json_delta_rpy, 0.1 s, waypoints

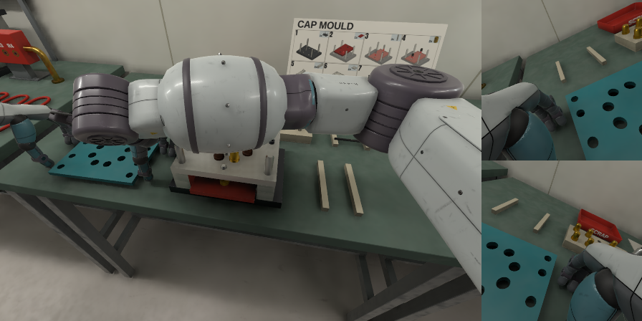R 639 238 26, 1 13 -99, 98 -20 -1, 72, tips 22 11 153, 33 104 154, 9 104 154. L 669 522 26, -1 -13 -99, -100 1 1, 72, tips 21 -11 153, 33 -104 155, 9 -104 154. Base. Camera 259 5 412, 71 4 -70, 6 -100 0

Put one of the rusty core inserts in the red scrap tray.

{"right": {"position": {"x": 0.3, "y": -1.9, "z": 31.9}, "grip": 0.47, "thumb": {"thumb_x": 0.1, "thumb_y": 12.8, "thumb_z": -1.0}, "index": {"index_x": 0.0, "index_y": -5.4, "index_z": 0.2}, "middle": {"middle_x": 0.0, "middle_y": -6.3, "middle_z": -1.0}}, "left": {"position": {"x": 1.4, "y": 1.9, "z": 30.7}, "rotation": {"roll": -0.1, "pitch": 0.0, "yaw": 0.0}, "grip": 0.46, "thumb": {"thumb_x": 0.0, "thumb_y": -9.7, "thumb_z": 0.0}, "index": {"index_x": 0.0, "index_y": 10.2, "index_z": 0.0}, "middle": {"middle_x": 0.0, "middle_y": 10.2, "middle_z": 0.0}}, "base": {"forward": 0.0, "left": 0.1, "turn_left": 0.0}}
